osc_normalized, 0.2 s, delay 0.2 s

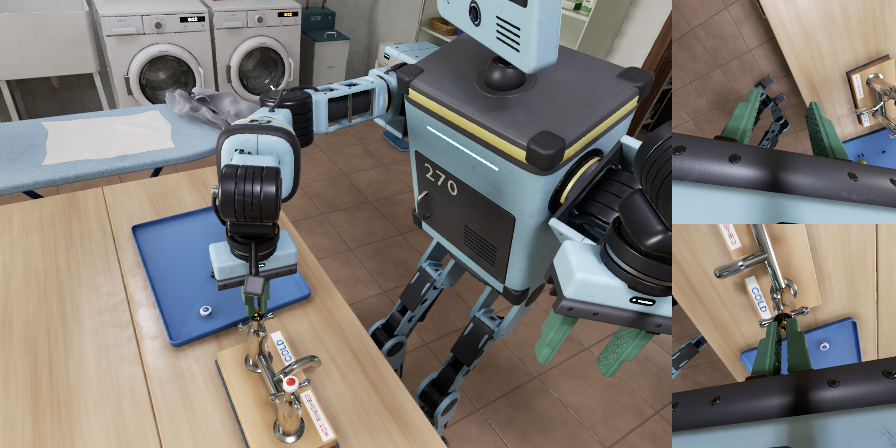R 568 22 1040, 0 0 -100, 98 -21 0, 8. L 389 372 1214, 0 1 -100, 71 -70 0, 50. Base. Camera 755 427 1563, -49 -61 -63, -82 57 9

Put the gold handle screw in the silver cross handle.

[0.006, 0.002, -0.022, 0.000, 0.000, 0.000, 0.90, 0.000, 0.000, 0.000, 0.000, 0.000, 0.000, 0.09, 0.000, 0.000, 0.000]
